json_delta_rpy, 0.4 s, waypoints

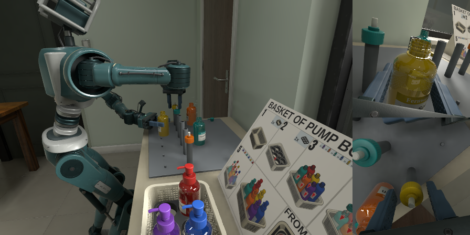R 452 -152 935, 0 0 -100, -54 84 0, 46. L 339 -227 895, 52 -86 0, -86 -52 0, 54. Base. Camera -114 -1010 1241, 52 78 -34, 82 -57 -4

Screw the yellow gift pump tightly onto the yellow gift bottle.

{"right": {"position": {"x": 0.0, "y": 1.0, "z": -0.1}, "grip": 0.34}, "left": {"rotation": {"roll": 0.0, "pitch": 0.1, "yaw": 0.0}, "grip": 0.40}}
